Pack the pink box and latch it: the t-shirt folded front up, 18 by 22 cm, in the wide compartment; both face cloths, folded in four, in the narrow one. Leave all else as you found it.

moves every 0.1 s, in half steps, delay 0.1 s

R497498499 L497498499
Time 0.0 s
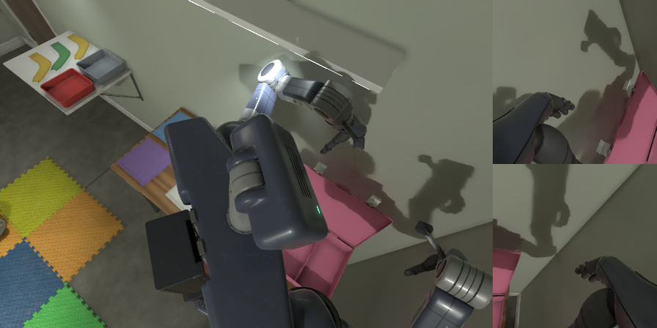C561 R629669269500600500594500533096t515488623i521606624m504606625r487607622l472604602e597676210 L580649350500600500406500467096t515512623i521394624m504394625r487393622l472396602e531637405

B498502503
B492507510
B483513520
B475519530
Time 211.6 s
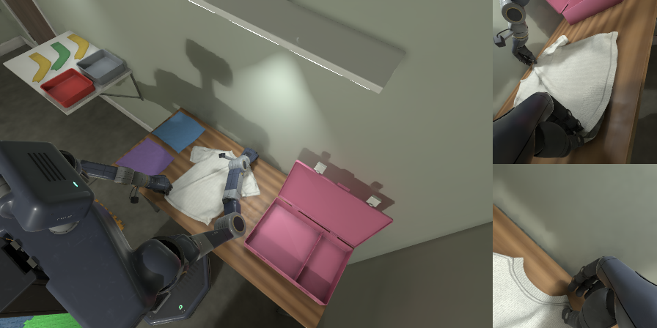C561 R518786417509598517544481588030t515525624i521570626m504570625r487569622l472568610e497725308 L416786366503600501402503480000t514458625i521447626m502446627r487453622l472451610e315711369

hold
Rt500501500
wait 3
R499492498
R499484496
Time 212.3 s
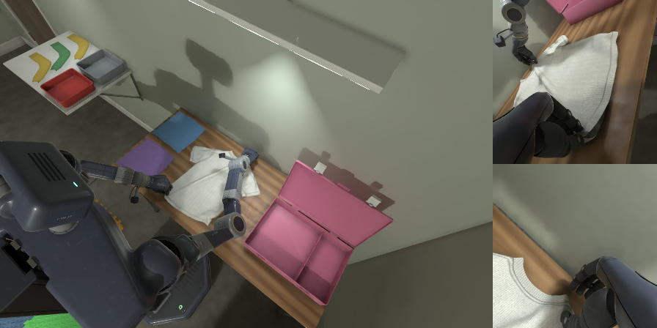C561 R517786417509598517544481588032t515523624i521570625m504571626r488570622l473572610e497725308 L416786366503600501402503480000t514458625i521447626m502446627r487453622l472451610e315711369

R498470494500496500500
R495460491498492501500
R490454489498484501500
R484456485496474501500
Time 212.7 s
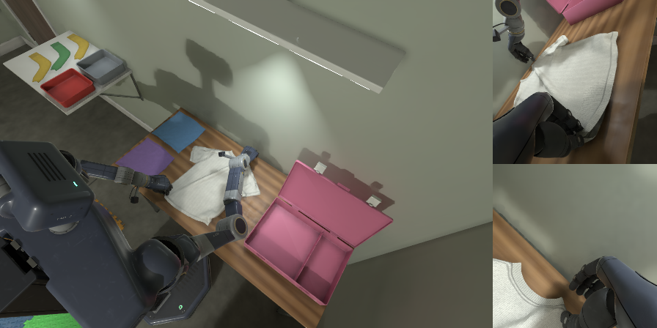C561 R517782417508598517542481589032t515523624i521570625m504571626r488570622l473572610e499724306 L416786366503600501402503480000t514458625i521447626m502446627r487453622l472451610e315711369

R478460480494470502500e532482482
R468462477494468502500
R460468476494468502500
R453476477492470503500
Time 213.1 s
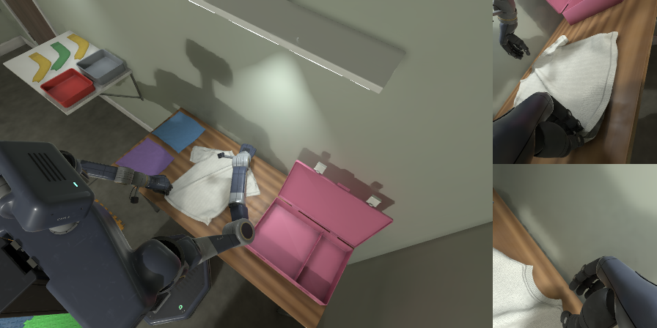C561 R512772413504599515521484596032t515523624i521570625m504571626r488570622l473572610e505722301 L416786366503600501402503480000t514458625i521447626m502446627r487453622l472451610e315711369

R456482478494474502500
R463490481496478501500
R474496486496484501500
R482498492498492501500
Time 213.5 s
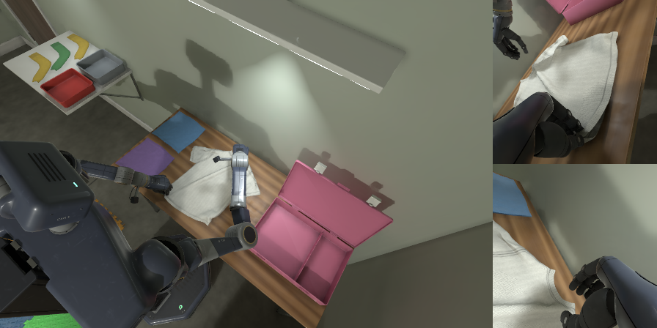C561 R503768408501599512502488599032t515523624i521570625m504571626r488570622l473572610e507721298 L416786366503600501402503480000t514458625i521447626m502446627r487453622l472451610e315711369

R492498495500496500500
hold
hold
hold
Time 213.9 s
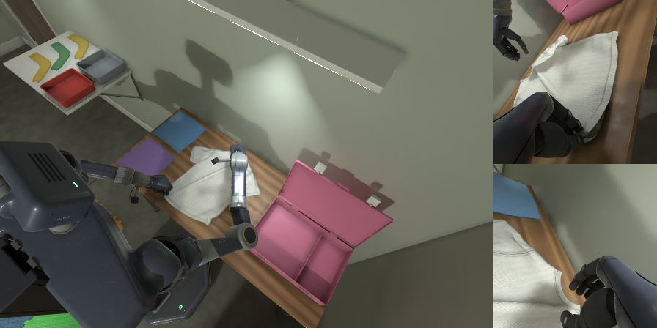C561 R500768407500599511497489599032t515523624i521570625m504571626r488570622l473572610e507721298 L416786366503600501402503480000t514458625i521447626m502446627r487453622l472451610e315711369

L501500497
L503500497 B500500502
R499498498 L505500496500502500500 B500500505
L508498497500504500500 B500500507
L509498497500504500500 B500500509
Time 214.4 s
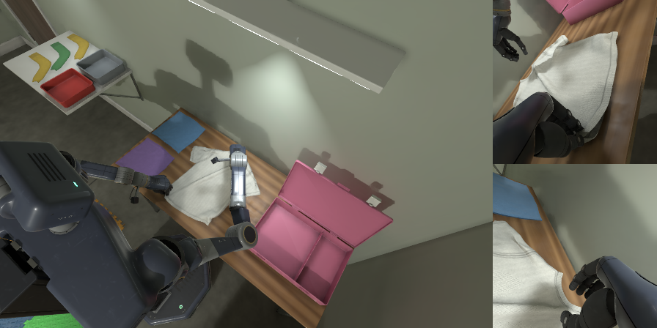C561 R499768408500599511497489599032t515523624i521570625m504571626r488570622l473572610e507721298 L417786366503600501402503480000t514458625i521447626m502446627r487453622l472451610e315711369

L513500495500504500500 B500500512
L517500494500506500500 B500500514
L519498493500508500500 B500500516
L519498493500508500500 B500500518
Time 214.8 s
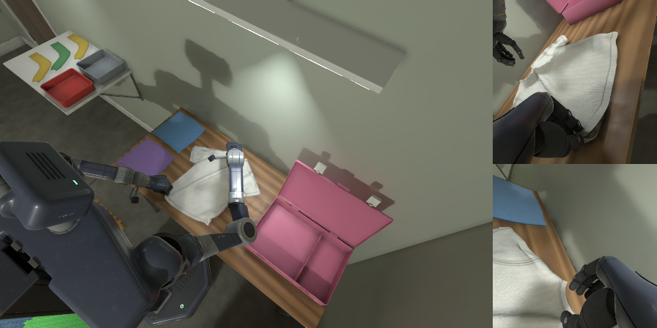C561 R494768412499599511493489599032t515523624i521570625m504570626r488570622l473572610e507721302 L417786366503600500402503481000t514458625i521447626m502446627r487453622l472451610e315712369

L521500492500506500500 B500500519
L523500494502508499500 B500500520
L523498494502508499500 B500500522
L525498493500508500500 B500500523
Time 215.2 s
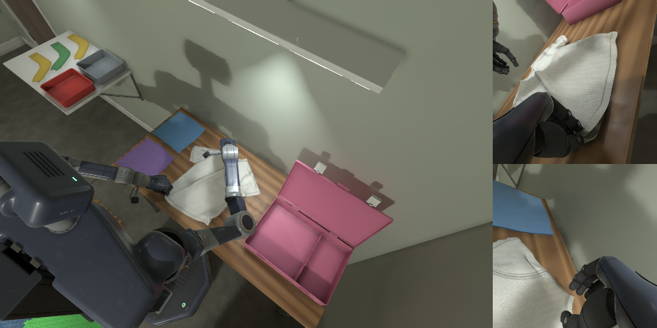C561 R486768417499599511487489599032t515523624i521570625m504571626r488570622l473572610e506721308 L417786366503600501402503481000t514458625i521447626m502446627r487453622l472451610e314713369

L525498493500510500500 B500500523
L525500493500510500500 B500500523
L527500492500508500500 B500500523
L526498490499508498500 B500500523
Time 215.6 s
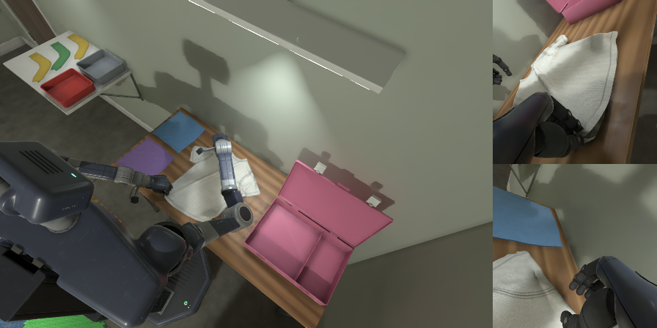C561 R477768423498599510480489597032t515523624i521570625m504571626r488570622l473572610e504721316 L416786366503600500402503481000t514458625i521447626m502446627r487453622l472451610e314714369

L525498493499510498500 B500500522
L523500494502510499500 B500500521
L523498494502508499500 B500500521
L521498492500506500500 B500500520
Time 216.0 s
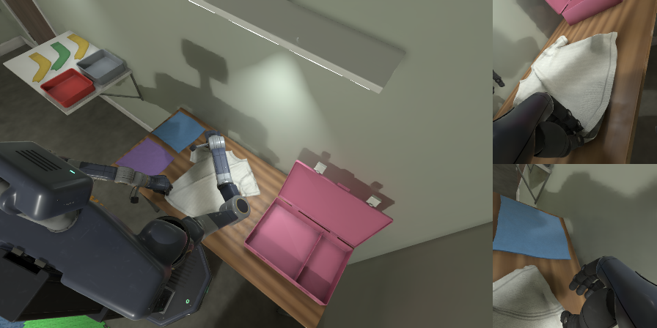C561 R467768428497599510473489596032t515523624i521570625m504571626r488570622l473572610e501721323 L417786366503600501402503481000t514458625i521447626m502446627r487453622l472451610e314715368

L519500493500506500500 B500500518
L519500495500506500500 B500500516
L517498494500506500500 B500500514
L513498495500506500500 B500500512
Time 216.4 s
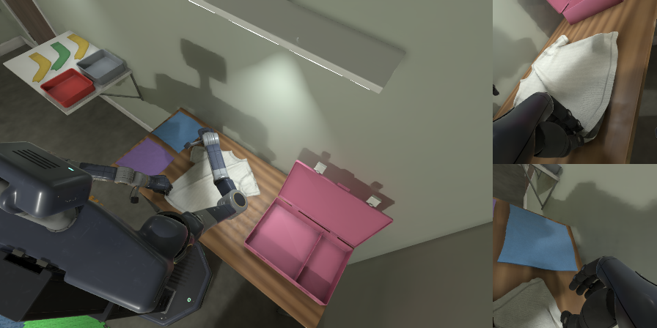C561 R459768431497599510468489594032t515523624i521570625m504571626r488570622l473572610e499721328 L417786366503600500402503480000t514458625i521447626m502446627r487453622l472451610e313716367

L509500497 B500500510
L508500497500502500500 B500500508
L505498496 B500500505
L503498497502502499500
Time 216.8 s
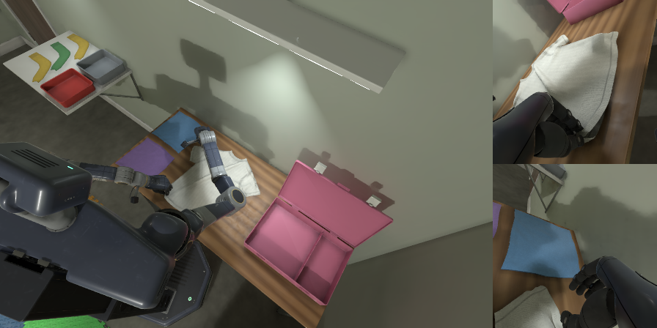C561 R455768433496599510466489593032t515523624i521570625m504571626r488570622l473572610e497721331 L416786366503600500402503480000t514458625i521447626m502446627r487453622l472451610e313716366

hold
L501500497500500500500
L499500498
hold
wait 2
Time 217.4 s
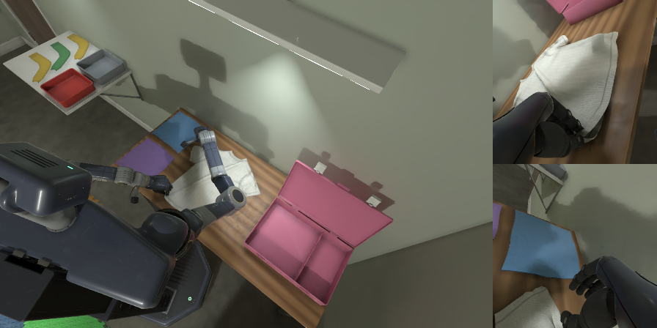C561 R455768433496599510465489593032t515523624i521570625m504571626r488570622l473572610e497721332 L416786366503600500402503480000t514458625i521447626m502446627r487453622l472451610e313716366

R497502499t500502500i500499500m500499500r500498500l500498500
R494504500500498500500t501510498i500495499m500497499
R488510502497496499500t500503500i500499500m500499500
R482516504497494499500t501511498i500495499m500496499
R479526506495492498500t500499500i500500501m500499500
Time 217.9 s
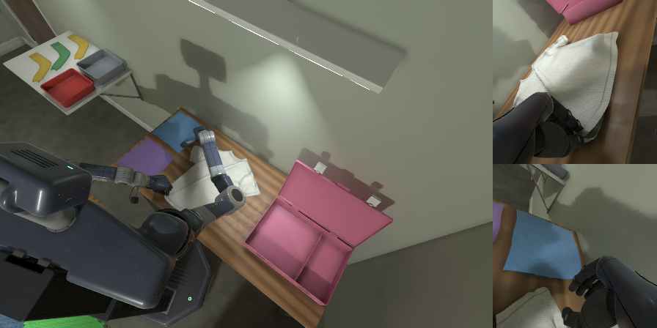C561 R454770433497600509464490593024t516529623i521567625m504569625r488569622l472571610e496721333 L416786366503600500402503480000t514458625i521447626m502446627r487453622l472451610e313716366

R475532507495490498500t499497501i500500501
R479538506495488498500
R484542502495488498500
R488542502497492497500
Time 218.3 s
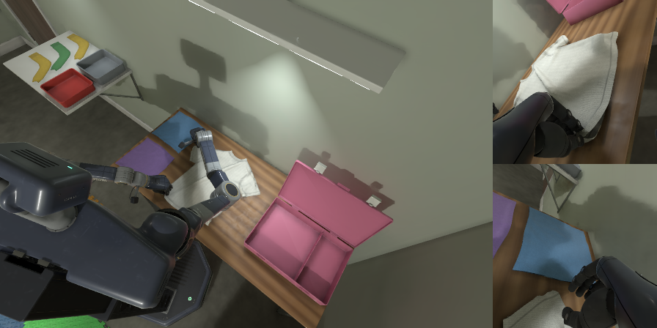C561 R449777435498600505457495590025t515527624i521567626m504567625r488568622l472571610e491721337 L416786366503600500402503480000t514458625i521447626m502446627r487453622l472451610e313716366

R494540500497496499500t500499500
R497534497
R499528496
R499520496
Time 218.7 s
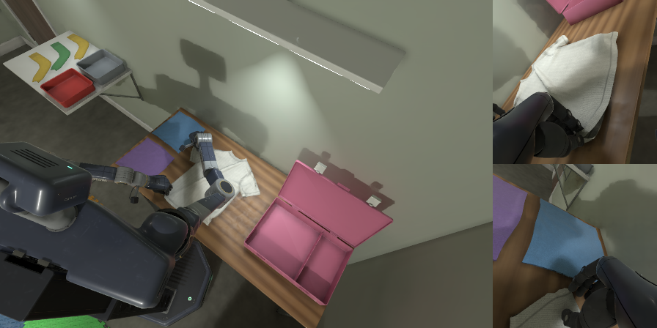C561 R447786435498600502453497588027t515526624i521567626m504567625r488568622l472571610e486722339 L416786366503600500402503480000t514458625i521447626m502446627r487453622l472451610e313716366

R499510498500498500500
hold
hold
Rt500505500i500494499m500497500r500495500l500496500
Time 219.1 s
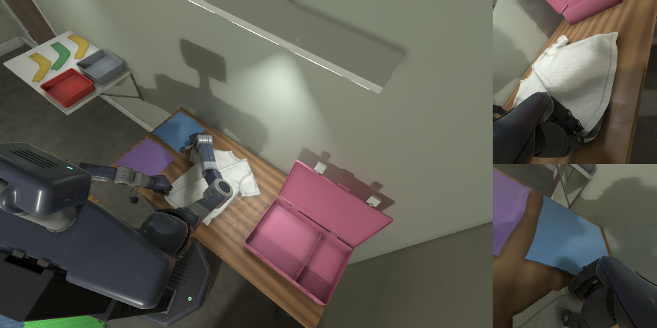C561 R447788435499600502452497588027t515525624i521567626m504567625r488568622l472571610e485722340 L416786366503600501402503480000t514458625i521447626m502446627r487453622l472451610e313716366

Ri500493499m500496500r500494500l500495500
Rt500505500m500496500r500494500l500495500
Rt500505500i500496500m500496500r500494500l500494500
Rt500505500i500496500m500496500r500494500l500494500
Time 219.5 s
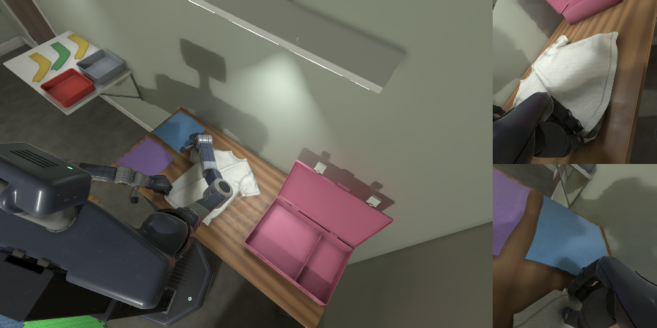C561 R447788435499600502452498588019t515529625i521561625m504564625r488563622l472566610e485722340 L416786366503600500402503480000t514458625i521447626m502446627r487453622l472451610e313716366

Rt500505500m500496500r500494500l500494500
Rt500505500i500496500m500496500r500494499l500494499
Rt500506499i500496500m500496500r500494499l500494499
Rt500506499i500496500m500495500r500494500l500494500
